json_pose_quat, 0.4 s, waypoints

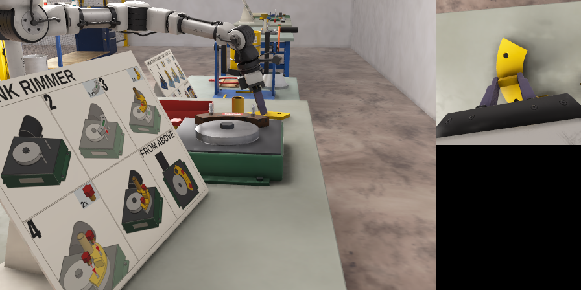R 880 182 26, 29 5 -95, 18 -98 0, 38. Base. Camera 929 -1251 369, -12 94 -31, 99 13 -1
{"arm": {"position": [0.880, 0.182, 0.026], "rotation": [0.013, -0.985, -0.090, -0.150], "gripper": 0.038}, "base": [0.000, 0.000, 0.000]}

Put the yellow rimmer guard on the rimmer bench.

{"arm": {"position": [0.880, 0.182, 0.025], "rotation": [0.014, -0.985, -0.090, -0.149], "gripper": 0.054}}
